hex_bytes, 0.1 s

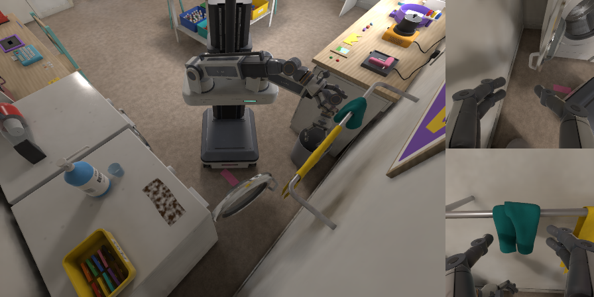R 460 611 575, 73 25 -63, -65 -1 -76, 88, tips 0 -53 145, 12 52 147, -12 52 146. L 484 947 606, -35 71 -61, -81 9 58, 46, tips 0 32 146, 12 -31 146, -12 -31 147. Camera 1644, -2 86 51, 100 2 0

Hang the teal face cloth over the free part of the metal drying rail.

7F57F979F8008008004DA800800800800800800800800800800800800800800800A37800800800800800800800800800
